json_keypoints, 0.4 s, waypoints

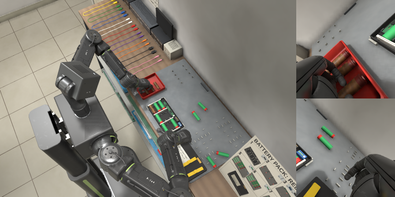R 431 -198 97, 8 1 -100, 99 9 8, 35, tips 12 7 104, 13 72 105, 5 37 62, -9 34 56, -18 33 50. L 426 210 20, 0 0 -100, -100 -1 0, 10, tips 15 -24 90, 15 -54 91, 5 -38 53, -8 -36 47, -18 -35 43. Base. Camera 103 -617 1370, 19 49 -85, 88 -47 -7
{"right": {"points": [421.9, -198.8, 216.4, 404.1, -200.2, 94.6, 458.5, -195.3, 98.9], "thumb": [12.4, 6.8, 104.5], "index": [12.7, 71.7, 105.2], "middle": [5.0, 36.6, 62.2], "ring": [-8.6, 34.0, 55.5], "little": [-18.1, 33.2, 50.1]}, "left": {"points": [425.7, 209.8, 140.2, 411.2, 209.4, 20.1, 440.7, 209.7, 20.2], "thumb": [15.0, -23.7, 90.0], "index": [15.0, -54.0, 91.3], "middle": [5.2, -37.8, 52.7], "ring": [-8.5, -36.3, 47.0], "little": [-18.4, -35.3, 43.1]}, "base": [0.0, 0.0, 0.000]}

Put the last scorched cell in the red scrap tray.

{"right": {"points": [423.3, -62.9, 206.8, 411.7, -63.7, 86.3, 443.8, -62.0, 87.5], "thumb": [12.5, 22.3, 104.5], "index": [12.7, 57.1, 105.3], "middle": [5.6, 36.9, 62.2], "little": [-17.9, 33.3, 50.1]}, "left": {"points": [425.0, 221.4, 193.5, 410.5, 221.5, 73.3, 442.9, 221.5, 73.8], "thumb": [14.0, -22.0, 89.9], "index": [14.0, -57.0, 91.3], "middle": [5.2, -35.8, 58.8], "ring": [-8.5, -34.1, 52.1], "little": [-18.4, -34.2, 46.2]}, "base": [0.0, -0.1, 0.000]}
